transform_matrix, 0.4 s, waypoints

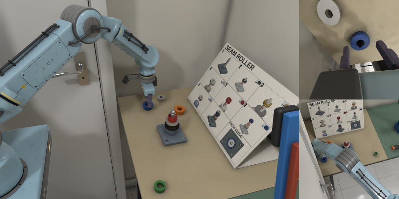R 584 341 41, 0 0 -100, -6 -100 0, 60. Base. Camera 384 -504 668, 20 78 -60, 97 -24 0
matrix: 0.998 -0.059 0.000 0.584 -0.059 -0.998 -0.004 0.341 0.000 0.004 -1.000 0.041; gripper: 0.060
base: 0.000 0.000 0.000

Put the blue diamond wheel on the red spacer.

matrix: 0.998 -0.059 0.000 0.584 -0.059 -0.998 -0.004 0.340 0.001 0.004 -1.000 0.016
